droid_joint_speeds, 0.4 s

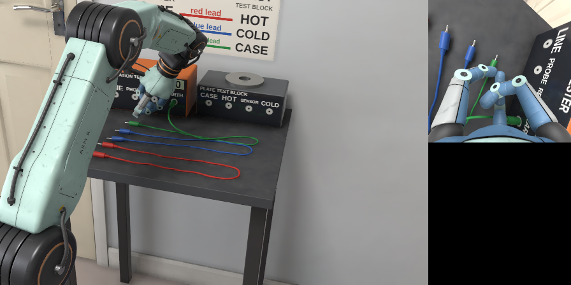R joints -6 20 77 32 72 -18, 549 182 841, -5 52 -85, 98 21 7, 7, tips 0 -14 141, -18 -10 95, 1 0 140. Torso joints 5. Camera -393 -497 1366, 80 38 -47, 46 -89 6

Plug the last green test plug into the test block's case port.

[-0.01, 0.04, -0.01, -0.02, 0.00, -0.07, 0.95, 0.000, 0.000, 0.000, 0.000, 0.000, 0.000, 0.000, 0.000, 0.000, 0.000]
